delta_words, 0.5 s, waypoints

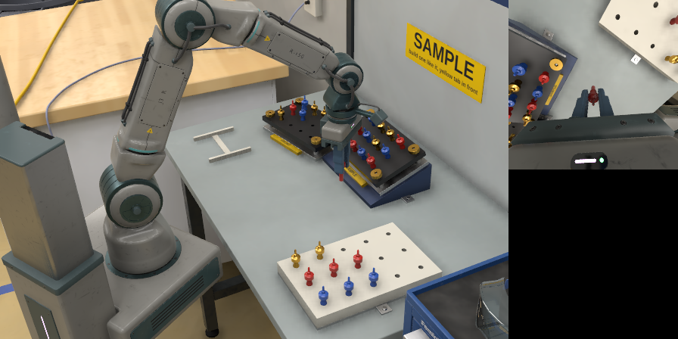R 133 849 1280, -1 100 0, -49 0 -87, 17. Base. Camera 1782, -4 55 83, 100 7 0

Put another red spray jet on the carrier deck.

R left 42 up 1 away 146 ccw 1 close 17
